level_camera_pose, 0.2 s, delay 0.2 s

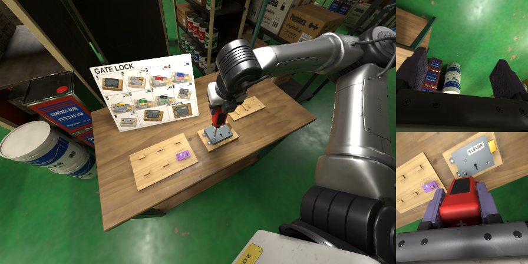R 72 325 298, -5 96 27, 98 0 18, 42. L -328 136 -487, 0 100 0, -77 0 -64, 94. Base. Head -39 58. Camera 581, 0 85 53, 100 0 0
R518581324495596527598500518042 L418534128500600500423500436094 B500500500 E500500

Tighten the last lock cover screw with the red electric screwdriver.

R519582324495596527598500518028
